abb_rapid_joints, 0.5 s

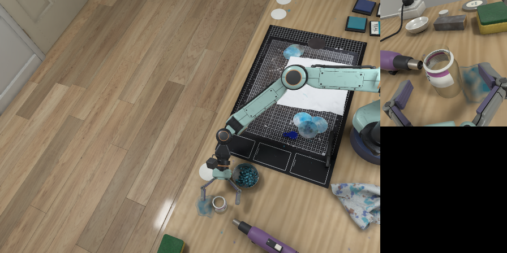R joints -45 94 49 60 -24 41 92, 3 540 39, -82 45 -36, 48 88 0, 92. Camera -234 558 956, 49 -2 -87, -34 -92 -17
MoveAbsJ [-45.2,94.5,48.9,59.8,-24.1,41.5,92.0], vmax, fine, tool0;
g_MoveTo 91.9;

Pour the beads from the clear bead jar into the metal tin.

MoveAbsJ [-35.3,82.9,51.1,71.6,-23.8,43.9,95.6], vmax, fine, tool0;
